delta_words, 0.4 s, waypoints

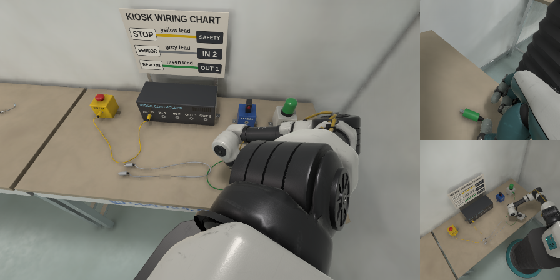R 174 691 301, 40 91 13, 31 0 -95, 15, tips 17 26 106, 17 68 107, 7 43 74, -10 40 66, -22 39 59. Base. Head -57 53. Camera 727, 0 80 60, 100 0 0

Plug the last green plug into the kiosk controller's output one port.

R right 24 down 34 away 10 cw 1 close 1t500501500i499501500m500500500r500500500l500500500 B500500500
